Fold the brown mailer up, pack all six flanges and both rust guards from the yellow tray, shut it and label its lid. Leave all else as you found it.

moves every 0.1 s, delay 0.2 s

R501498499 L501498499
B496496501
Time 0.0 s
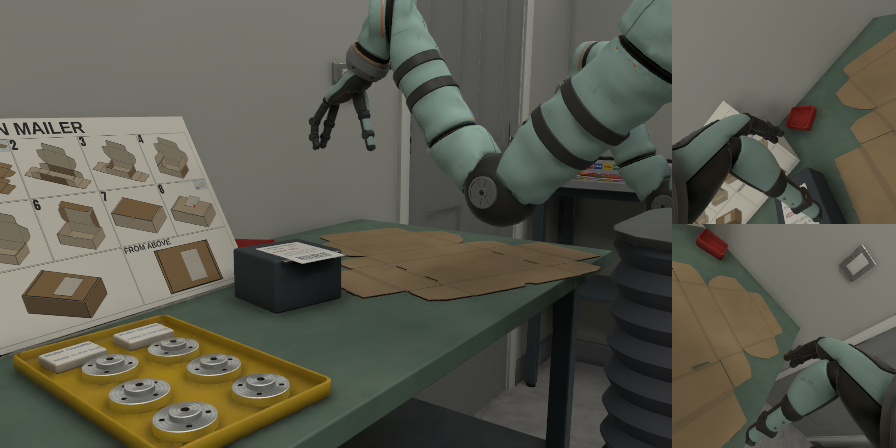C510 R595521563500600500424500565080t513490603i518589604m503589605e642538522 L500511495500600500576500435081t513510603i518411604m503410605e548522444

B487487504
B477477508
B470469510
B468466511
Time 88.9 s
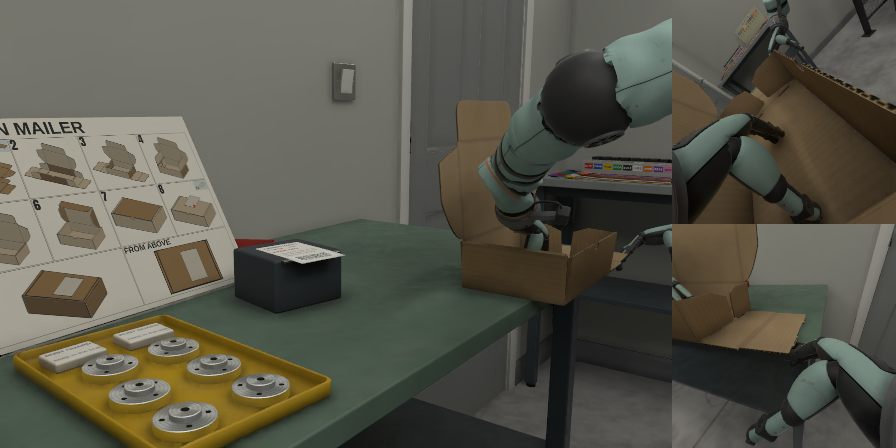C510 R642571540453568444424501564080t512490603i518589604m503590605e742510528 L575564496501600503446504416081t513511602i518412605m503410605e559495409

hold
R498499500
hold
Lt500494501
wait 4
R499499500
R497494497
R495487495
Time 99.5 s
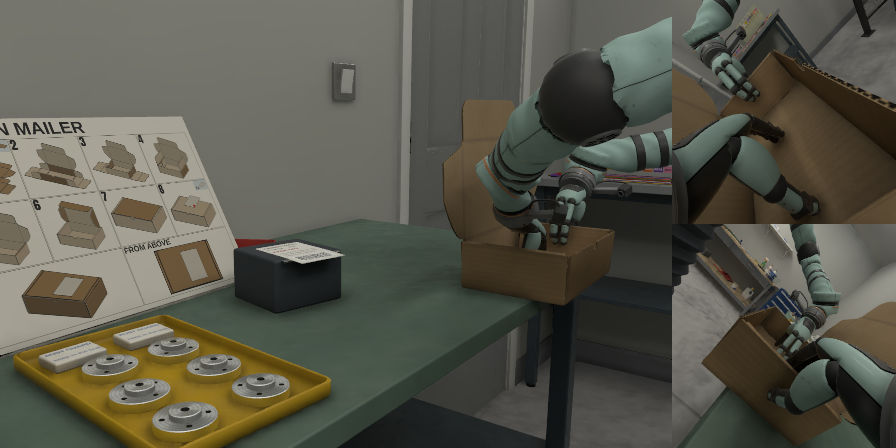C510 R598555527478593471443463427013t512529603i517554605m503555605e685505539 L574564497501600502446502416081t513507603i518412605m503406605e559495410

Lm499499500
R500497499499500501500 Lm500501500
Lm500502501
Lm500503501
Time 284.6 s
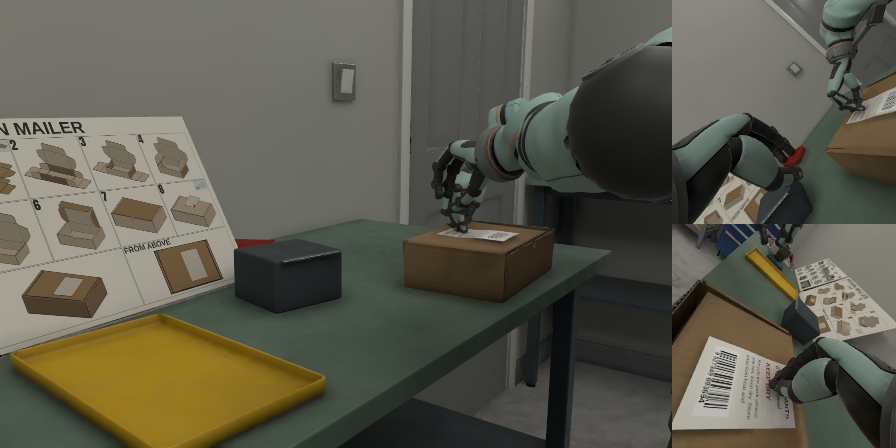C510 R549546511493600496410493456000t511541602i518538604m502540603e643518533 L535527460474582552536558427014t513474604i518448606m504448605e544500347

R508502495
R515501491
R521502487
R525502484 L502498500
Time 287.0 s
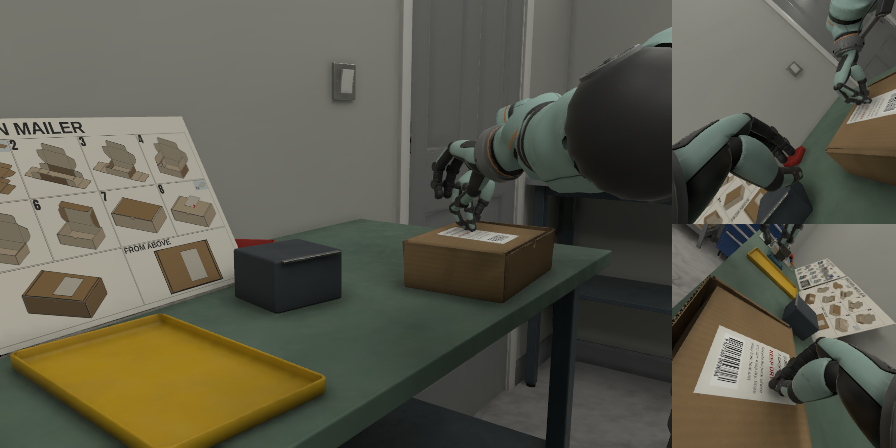C510 R557547514493600497410492457000t511541602i518538604m502541604e651518537 L535527461475582552536558427014t513474604i518448606m504448605e544500347

R528502482
R523502486
R516501490
R511501494
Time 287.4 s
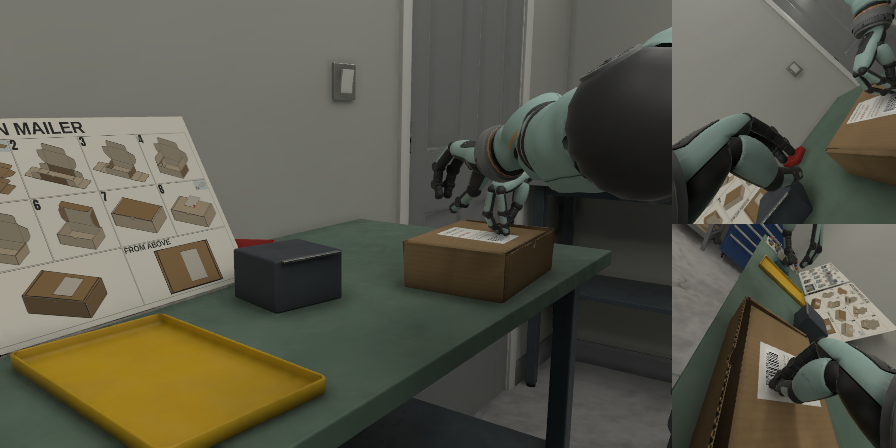C510 R567547507493600497410492457000t511541602i518538604m502541604e658520537 L535527461475582552536558427014t513474604i518448606m504448605e544500347

R506501497
hold
hold
R502498498t505516492i498488494 Lt500503500i500497500m500497500
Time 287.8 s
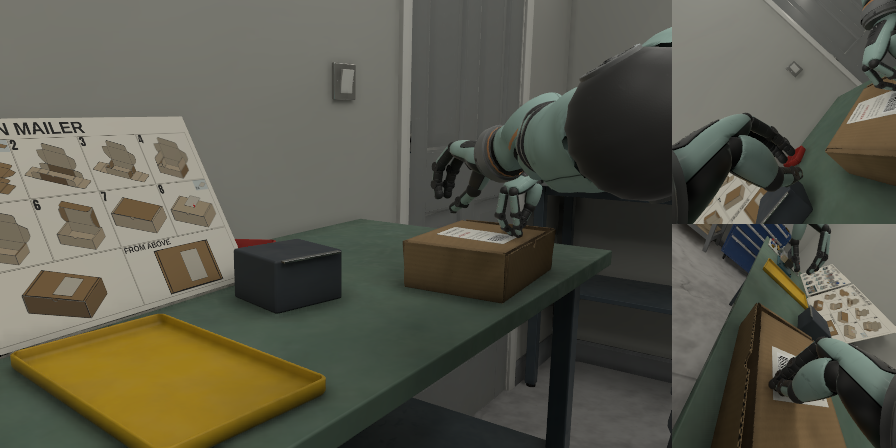C510 R570547505493600497410492457000t511541602i518538604m502541603e662520537 L535527461474582552536558427014t513474604i518448606m504448605e544500347

R502493499t503503498i500500499m501504501 Lt500508500i500491500m500491500
R504484505t502477504i501523504m500523504 Lt500514500i500486500m500486500
R508477513500500501500t501460503i502539502m500536502 Lt500517500i500483500m500484500
R516476527499501502500t501461503i501533501m499531501 Lt500519500i500482500m500482500
R524476540498503503500t501472499i498522498m501517499e532484514 Lt500516500i500485500m500484500
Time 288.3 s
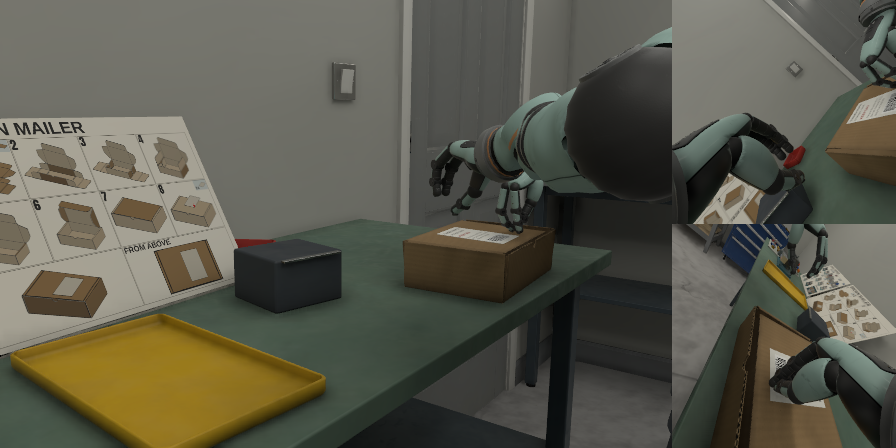C510 R571544506494600496410493457000t511539602i519543605m503546605e662518539 L535527461475582552536558427028t512481604i518440606m504440605e544500347

R527475547498503503500i498510497m501510498e536482512
R528475550499503503500i498506499e535478511
R527475550499503503500i500503499e533477509
R525477547499503503500e528480506
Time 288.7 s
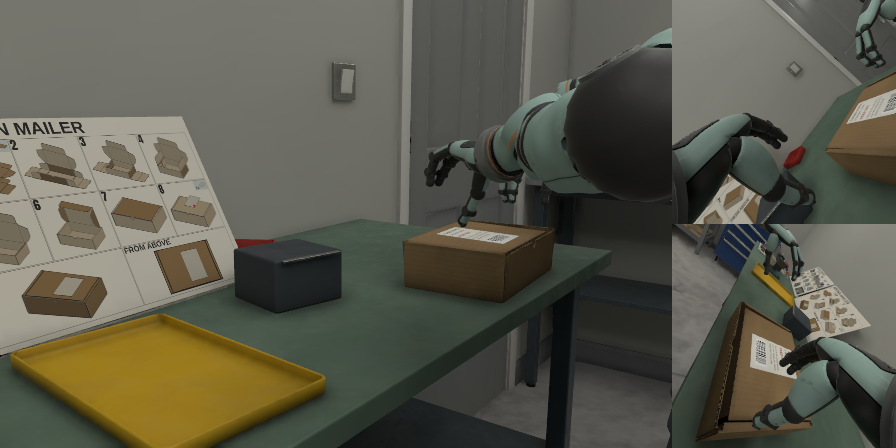C510 R579533521489599495409488460065t513500605i518578606m503577606e674511545 L535527461475582552536558427067t512500605i518421606m504421605e544500347

R519484534499502502500
R512491520
R505496509500501500500
hold
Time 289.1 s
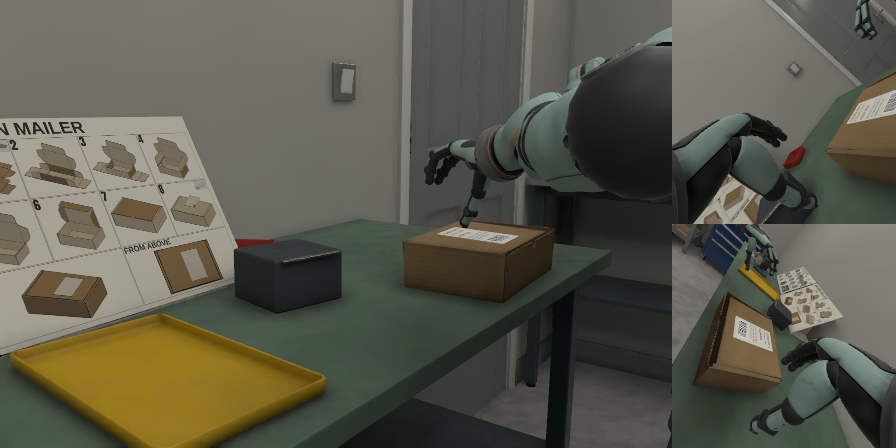C510 R589524541485599493408483463071t513497605i518581605m503581605e687502548 L535527461474582552536558427070t512502604i518420606m504419605e544500347

hold
hold
hold
hold
R501498499 L501498498
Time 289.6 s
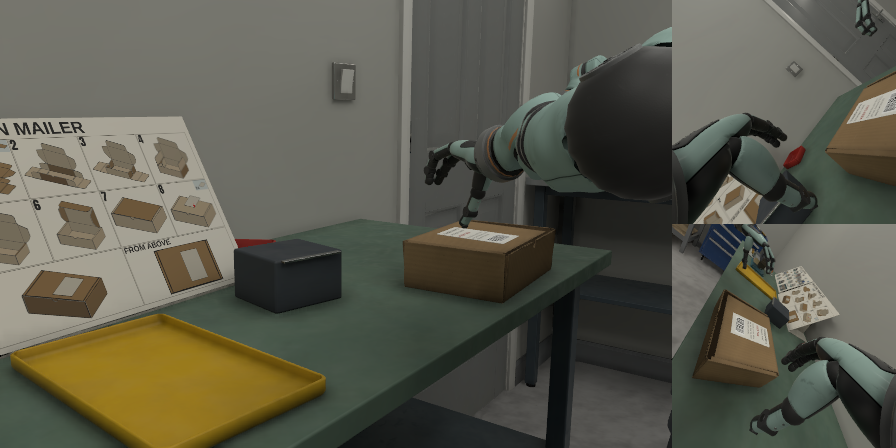C510 R591524543484599493408483464071t513497604i518581605m503581605e688501548 L535527461474582552536558427070t512502604i518420606m504419605e544500347

hold
hold
hold
hold
hold
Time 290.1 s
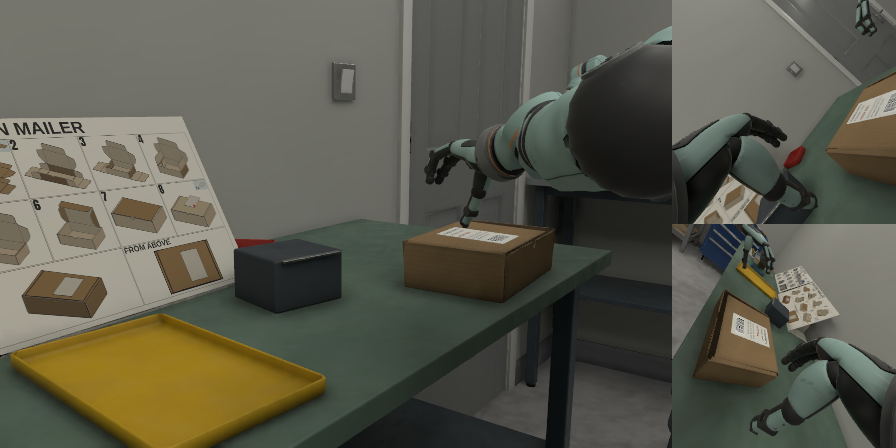C510 R591524543485599493408483464071t513497604i518581605m503581605e688501548 L535527460474582552536558427070t512502604i518420606m504419605e544500347

hold
hold
hold
hold
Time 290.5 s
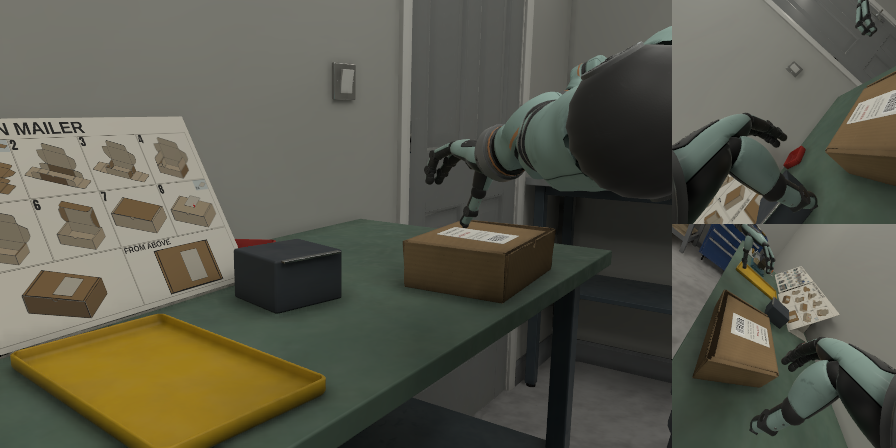C510 R591524543485599493408483464071t513497604i518581605m503581605e688501548 L535527460474582552536558427070t512502604i518420606m504419605e544500347

done
